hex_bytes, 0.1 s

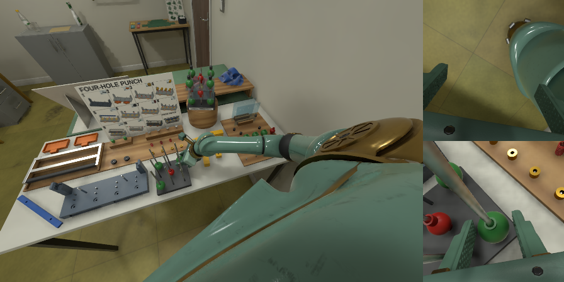R -148 590 365, -66 74 14, 21 0 98, 46. L -293 668 -246, 0 100 0, 79 0 62, 110. Base. Head -38 51. Camera 1417, 0 78 63, 100 0 0

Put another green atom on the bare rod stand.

8757F676E800800800947800800800800800800000800800800800800
